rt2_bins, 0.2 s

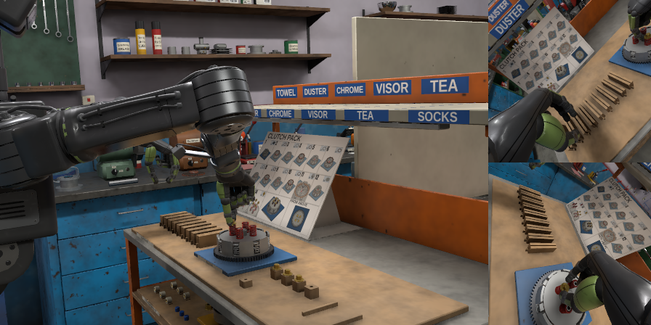R 499 -29 112, 0 0 -100, 70 72 0, 7, tips 15 31 125, 16 63 126, 6 43 74, -10 40 66, -21 40 59. L 448 283 171, -2 -1 -100, -97 25 2, 21, tips 15 -29 125, 24 -65 126, 6 -64 125, -10 -41 66, -21 -39 59. Base. Camera -30 -1052 398, 48 87 -14, 87 -49 -5

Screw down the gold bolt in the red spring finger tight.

0 129 128 128 127 128 176 235 128 128 128 128 128 128 128 128 128 128 128 128 128 128 128 128 128 128 128 128 128 199 128 128 128 128 128 128 128 128 128 128 128 128 128 128 128 128 128 128
